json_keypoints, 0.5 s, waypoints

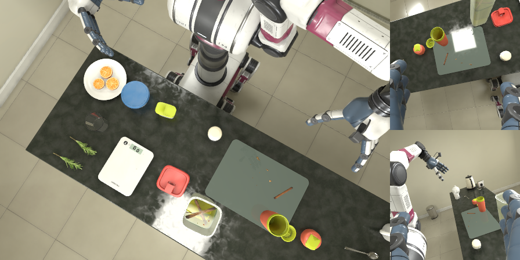R 374 -126 581, 12 99 -7, 97 -13 -22, 126, tips 0 -75 145, 23 74 147, 0 74 147, -23 74 147. L 353 484 533, 43 4 -90, -27 -95 -17, 126, tips 0 76 145, 23 -74 147, 0 -74 147, -23 -74 147. Camera 590 212 1192, -13 -7 -99, -50 87 0
{"right": {"points": [360.0, -245.0, 589.3, 303.4, -116.7, 597.4, 444.5, -135.6, 564.5], "thumb": [0.0, -75.3, 145.1], "index": [23.0, 73.6, 146.8], "middle": [0.0, 73.6, 146.8], "ring": [-23.0, 73.6, 146.8]}, "left": {"points": [300.7, 479.1, 641.1, 333.0, 414.3, 520.7, 372.6, 552.7, 545.5], "thumb": [0.0, 75.7, 144.9], "index": [23.0, -74.1, 146.5], "middle": [0.0, -74.1, 146.5], "ring": [-23.0, -74.1, 146.5]}}

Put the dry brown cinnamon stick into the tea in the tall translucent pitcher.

{"right": {"points": [363.0, -244.8, 567.2, 306.4, -116.4, 575.3, 447.5, -135.3, 542.4]}, "left": {"points": [304.0, 479.3, 619.0, 336.3, 414.5, 498.6, 375.9, 552.9, 523.4]}}
